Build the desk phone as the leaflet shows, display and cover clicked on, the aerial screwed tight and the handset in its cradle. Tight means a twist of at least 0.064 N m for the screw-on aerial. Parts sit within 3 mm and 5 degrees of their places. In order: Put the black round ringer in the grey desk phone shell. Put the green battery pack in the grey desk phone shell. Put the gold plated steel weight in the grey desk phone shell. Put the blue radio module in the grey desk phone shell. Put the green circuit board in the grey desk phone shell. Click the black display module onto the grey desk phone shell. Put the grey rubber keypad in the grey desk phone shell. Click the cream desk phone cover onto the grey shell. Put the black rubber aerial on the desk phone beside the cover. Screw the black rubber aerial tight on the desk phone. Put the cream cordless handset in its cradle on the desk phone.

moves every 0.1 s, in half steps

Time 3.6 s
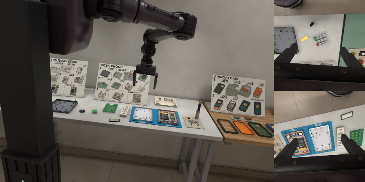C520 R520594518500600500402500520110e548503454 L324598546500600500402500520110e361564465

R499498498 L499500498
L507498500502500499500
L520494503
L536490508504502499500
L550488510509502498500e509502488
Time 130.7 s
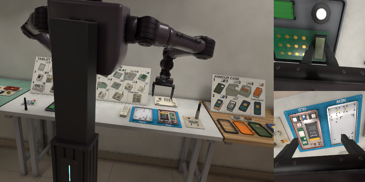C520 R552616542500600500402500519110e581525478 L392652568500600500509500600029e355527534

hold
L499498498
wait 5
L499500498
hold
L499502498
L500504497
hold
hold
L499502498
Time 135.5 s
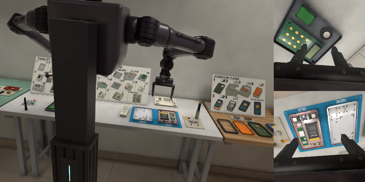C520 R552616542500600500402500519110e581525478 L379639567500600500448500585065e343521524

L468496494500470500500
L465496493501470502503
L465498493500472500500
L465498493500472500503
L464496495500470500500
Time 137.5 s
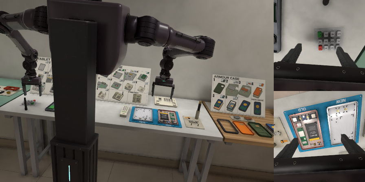C520 R552616542500600500402500519110e581525478 L330642563501600500401501488089e333520508

L457524492500478500500
L472524493501484502500
L486522495501490502500
L494516495
L498508497
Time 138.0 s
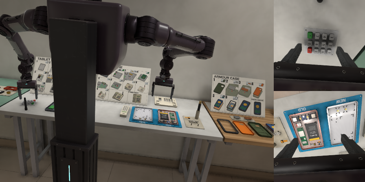C520 R552616542500600500402500519110e581525478 L324649562500600500403500477089e335524511

hold
hold
hold
L500502497
L502508496500500500497
L501514494
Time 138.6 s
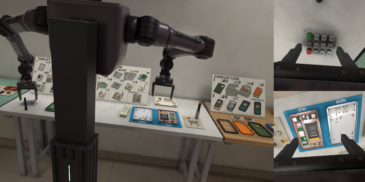C520 R552616542500600500402500519110e581525478 L324650562500600500403500477089e335525511

L501518494
L501518494
L502516496
L500510497
L502504499
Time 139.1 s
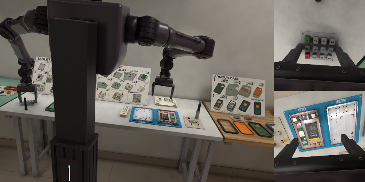C520 R552616542500600500402500519110e581525478 L324655561500600500403500477086e337528513

L502502499
L502500499500498500497
hold
hold
hold
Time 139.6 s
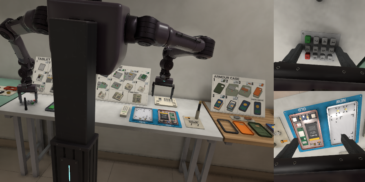C520 R552616542500600500402500519110e581525478 L324655561501600500403500476083e337528513

L500498497500500500495
L500498497500500500495
L500498497501500502495
L500496497501500502495
L502496499500500500495
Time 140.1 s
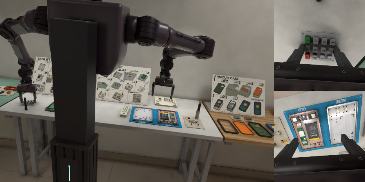C520 R552616542500600500402500519110e581525478 L324655561500600500403500476073e337528513

L502498499500500500495
hold
L502498499500500500495
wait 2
L502486499500502500500
L502470499
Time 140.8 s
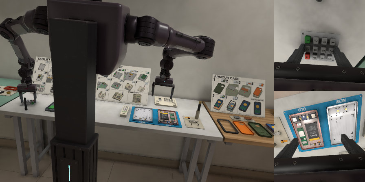C520 R552616542500600500402500519110e581525478 L324654562500600500403500476072e337527513

L503454500500502500500
L504446502500504500500
L507458502500510500500
L511474502500516500500
L517484502500522500500
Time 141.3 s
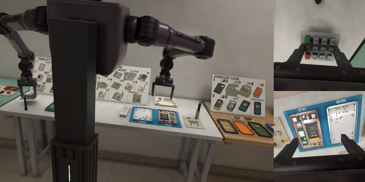C520 R552616542500600500402500519110e581525478 L325644562500600500401500484072e333522508

L522488503500528500500
L527492500500530500500
L532492499500530500500
L537492500500530500500e504492512
L540494500500530500500
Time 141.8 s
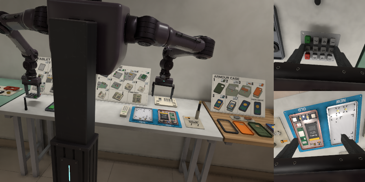C520 R552616542500600500402500519110e581525478 L333642563500600500401500512072e333520509

L543494501500530500500
L542496496500528500500
L544496495500528500500
L545496494500530500500
L545496494500530500500
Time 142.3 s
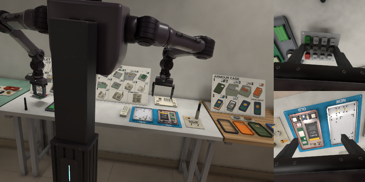C520 R552616542500600500402500519110e581525478 L345641563500600500408500539072e334519510

L545498494500530500500
L542498493502530499500
L541498492502530499500
L538498491500530500500
L537500490500530500500
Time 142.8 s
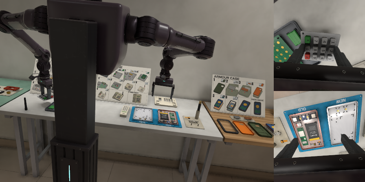C520 R552616542500600500402500519110e581525478 L356641561500600500423500564072e334519511

L537500490500528500500
L539498489500528500500
L539498489500530500500
L538500487500530500500
L538498487500530500500
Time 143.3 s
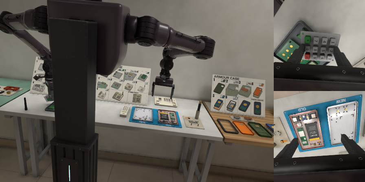C520 R552616542500600500402500519110e581525478 L366641558500600500444500583072e336520513

L539498489500530500500e510500517
L539498489500530500500e513500520
L538500487500530500500e513502520
L538500484500530500500e511502519
L538500487500528500500
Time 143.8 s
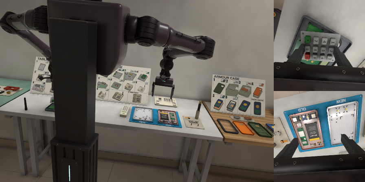C520 R552616542500600500402500519110e581525478 L377641555500600500470500596072e338520517

L536500485500528500500
L536500485500530500500
L536502485500530500500
L535506487500528500500
L530518487502524499500
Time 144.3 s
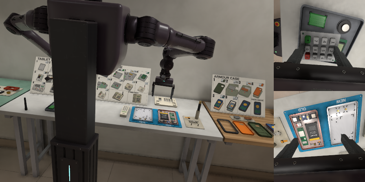C520 R552616542500600500402500519110e581525478 L387642552500600500498500600072e341521521

L523528491500518500500
L514524495500512500500
L509516496
L503508498500502500500
L502500499
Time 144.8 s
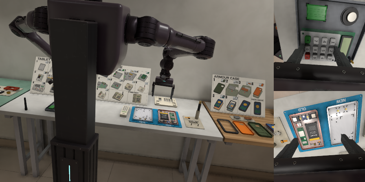C520 R552616542500600500402500519110e581525478 L391648550500600500508500600072e345525525

hold
hold
L496502498
L496508498
L498508497
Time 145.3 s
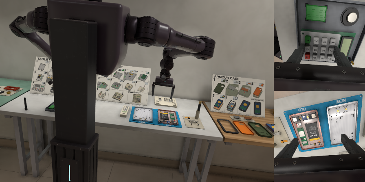C520 R552616542500600500402500519110e581525478 L390649550500600500508500600072e345525525

L499504498
L499502498
L499502498
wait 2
L500498497
hold
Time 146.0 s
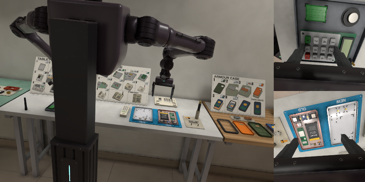C520 R552616542500600500402500519110e581525478 L390650550500600500508500600072e345526525

hold
hold
L500500497
hold
L500502497
hold
L499498498
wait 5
L500498497
hold
